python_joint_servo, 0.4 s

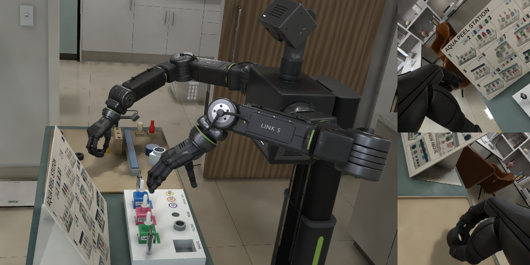R joints 83 55 -97 93 80 -40 4, 583 -222 95, 3 -2 -100, 80 60 1, 26, tips 12 19 104, 20 56 105, 5 57 105, -9 36 47, -18 36 43. L joints -4 104 17 124 85 -63 42, 453 343 290, 0 0 -100, -100 0 0, 81, tips 13 10 103, 18 -89 104, 3 -90 105, -11 -90 102, -24 -88 86. Torso joints 787. Base. Camera 678 1288 836, -25 -88 -39, -97 23 11
right.servo_j([1.447, 0.957, -1.696, 1.630, 1.403, -0.696, 0.076])
right.gripper.move(0.026)
right.move_thumb(0.012, 0.019, 0.104)
right.move_index(0.020, 0.056, 0.105)
right.move_middle(0.005, 0.057, 0.105)
right.move_ring(-0.009, 0.036, 0.047)
right.move_little(-0.018, 0.036, 0.043)
left.servo_j([-0.074, 1.810, 0.293, 2.157, 1.476, -1.107, 0.728])
left.gripper.move(0.081)
left.move_thumb(0.013, 0.010, 0.103)
left.move_index(0.018, -0.089, 0.104)
left.move_middle(0.003, -0.090, 0.105)
left.move_ring(-0.011, -0.090, 0.102)
left.move_little(-0.024, -0.088, 0.086)
torso.move(0.787)
base.move(0.000, 0.000, 0.000)

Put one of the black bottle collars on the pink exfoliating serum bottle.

right.servo_j([1.514, 0.819, -1.679, 1.742, 1.528, -0.770, -0.088])
right.gripper.move(0.011)
right.move_thumb(0.013, 0.038, 0.099)
right.move_index(0.019, 0.047, 0.102)
right.move_middle(0.005, 0.047, 0.102)
right.move_ring(-0.009, 0.035, 0.047)
right.move_little(-0.018, 0.035, 0.043)
left.servo_j([-0.068, 1.816, 0.300, 2.151, 1.492, -1.112, 0.722])
torso.move(0.782)
